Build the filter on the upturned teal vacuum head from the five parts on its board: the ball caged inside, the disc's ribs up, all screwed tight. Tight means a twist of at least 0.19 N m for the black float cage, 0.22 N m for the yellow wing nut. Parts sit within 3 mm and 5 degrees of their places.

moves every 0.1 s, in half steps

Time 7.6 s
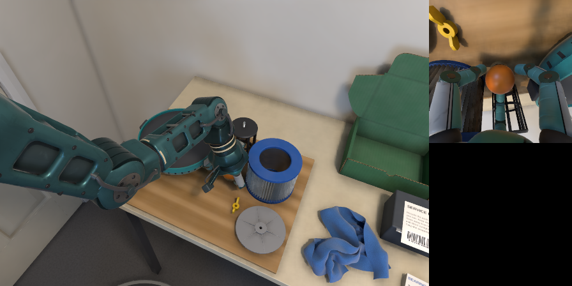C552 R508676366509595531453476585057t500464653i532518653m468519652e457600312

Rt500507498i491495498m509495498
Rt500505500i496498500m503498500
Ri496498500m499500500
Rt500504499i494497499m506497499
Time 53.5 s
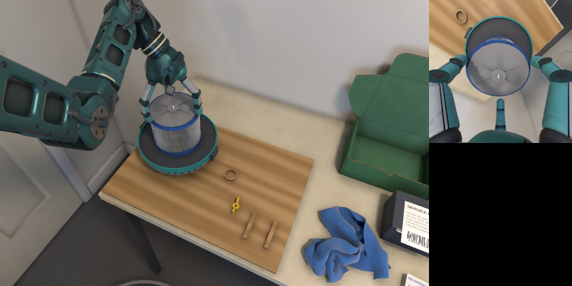C552 R470635388499600500404499529124t500426653i559534653m440535653e443587329

R500478502
Rt500501500i502501500
hold
hold
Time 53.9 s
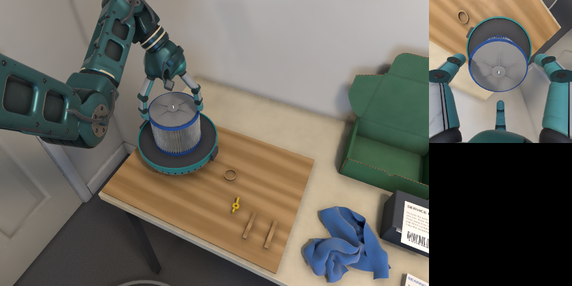C552 R470632388499600500404499529136t500423653i566538653m434538653e443587329

hold
R514498486t500506500i496498500m503498500
R527498469t500511500i492495500m508495500
R547500447500502500500t500511499i491495499m509495499
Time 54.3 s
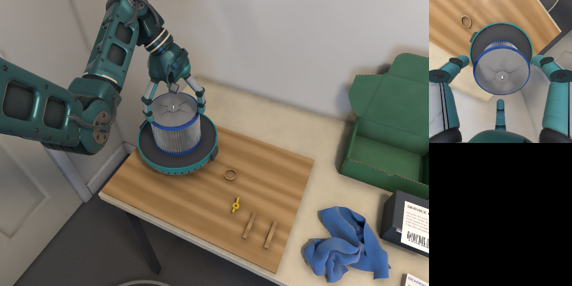C552 R473631386499600500404499529126t500430653i562536653m438536653e444588327

R563502431t500507499i491495499m509495499
R570504422500504500500t500504500i490494500m510494500
R570508420t500504500i489494500m511494500
R568518419498504498500t500506500i489494500m511494500
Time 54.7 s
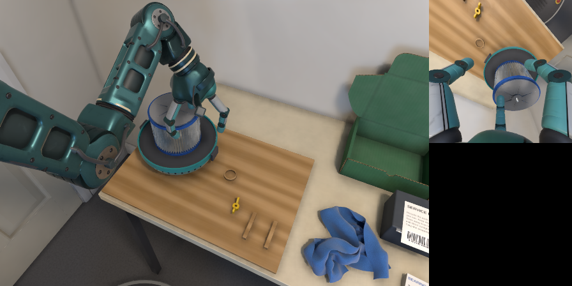C552 R488633368499600501405499531098t500439653i548528652m452528652e448593316

R566528419t500508500i489494500m511494500
R566538419t500508500i489494500m511494500
R566548421500504498500t500508500i490494500m510494500
R560560427t500508500i490494500m510494500
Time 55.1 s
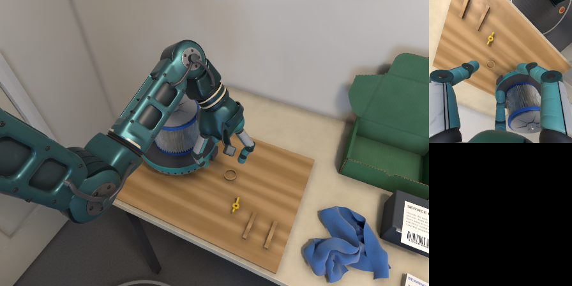C552 R501640353499600500406499533075t500448653i537521652m463521652e450596305

R553572437500504498500t500511500i490494500m510494500
R541586451t500512500i496498500m504498500
R529594463500502500500t500512500i496498500m504498500
R519592476500504498500t500509500i499500500m501500500
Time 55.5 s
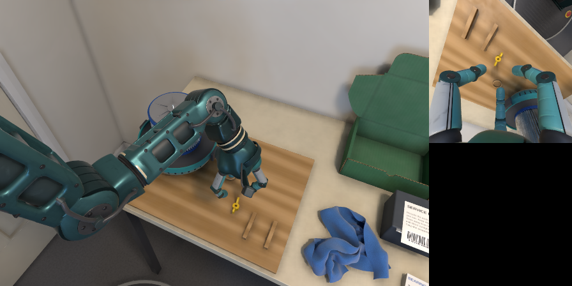C552 R511660341499600500406499535051t500464653i528516652m472516652e450598299

R512582486t500508498i487492496m513492496
R506560494500502498500t500502500i498499500m502499500
R502540500t500505499i496498499m504498499
R502520502t500515496i486492494m514492494
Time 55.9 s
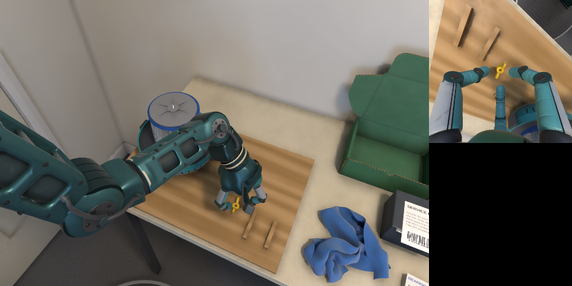C552 R512672340500600500407500536037t500470652i522513651m478513651e452597300

R500510502t500501500i503502501m497502501
Rt500496502
hold
hold
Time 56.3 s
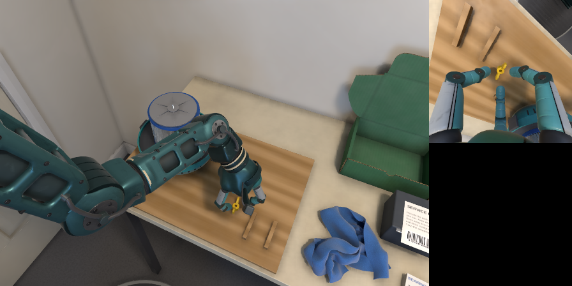C552 R512672340500600500407500536042t500470653i525514652m475514652e452597300

hold
R498512502
R498524504500502500500
R498532504
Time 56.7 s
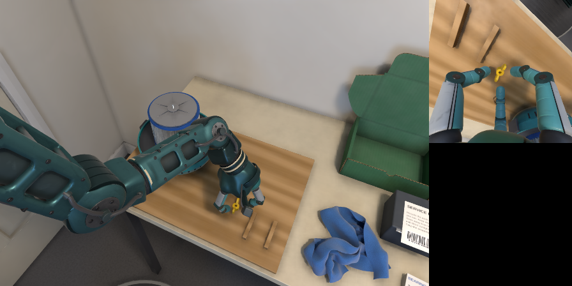C552 R512675341500600500407500537043t500470653i526515652m474515652e453597301

R500534504
R500530500
R502520500
R502512500
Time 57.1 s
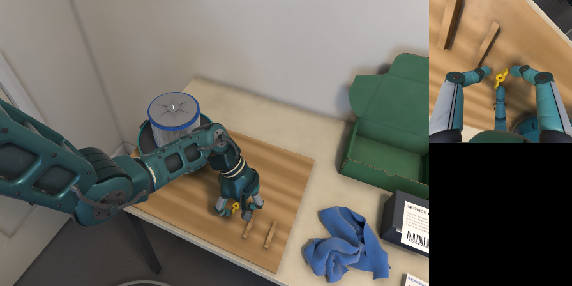C552 R512681341500600500407500537043t500470653i526515652m474515652e455596304

hold
R500502500
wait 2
R498500500t500503500i498499500m502499500
Rt500506500i496498500m504498500
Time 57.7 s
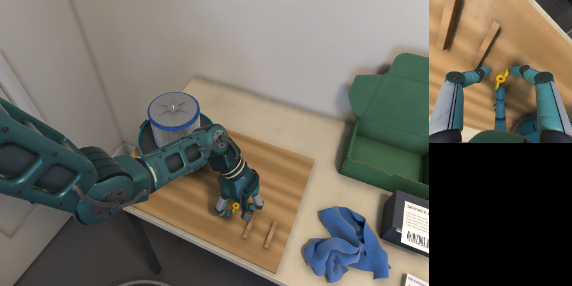C552 R512681341500600500407500537042t500471653i525515652m475515652e455596304

R498500498
Rt500506500i496498500m504498500
Rt500506500i496498500m504498500
Rt500506500i496498500m504498500
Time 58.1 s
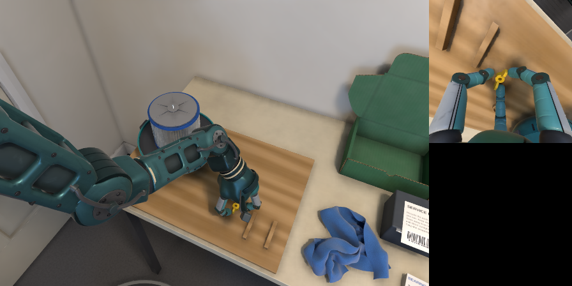C552 R512681341500600500407500537030t500479653i521512652m479512652e455596304

Rt500506500i496498500m504498500
Rt500505500i496498500m504498500
Rt500505500i496498500m504498500
Rt500501499i496498500m504498500
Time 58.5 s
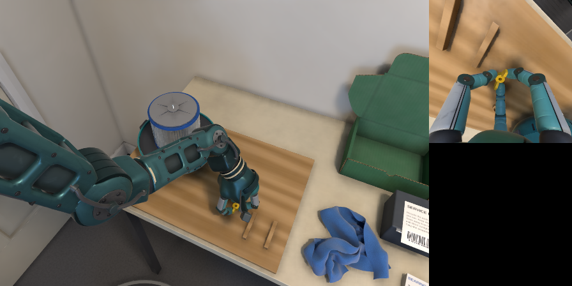C552 R512681341500600500407500537021t500484653i517510653m483510653e455596304

Rt500500499i501500500m505497500
Rm505497499
Ri499499499m501499499
Rt500508497i490495496m507496496
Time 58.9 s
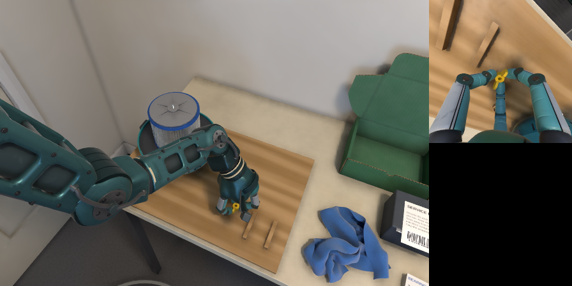C552 R512681341500600500407500537019t500483653i517510653m486508653e455596304

Rt500514493i483490491m514492491
Rt500518491i481489489m520488488
R500496500i485491491m518489489
R500480502500496500500m517489489
